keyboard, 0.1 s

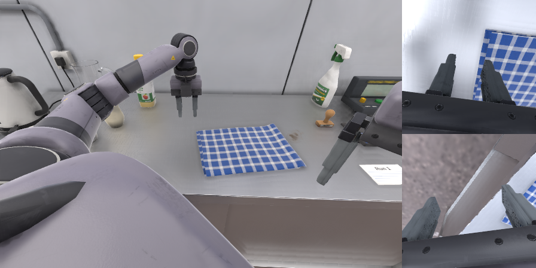R 203 180 110, 0 100 0, -68 0 73, 94. L -47 309 521, 0 100 -2, 100 0 6, 40. Head 47 38. Camera 421, 0 61 79, 100 0 0

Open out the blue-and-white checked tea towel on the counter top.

L> d21 f6 w5 q1
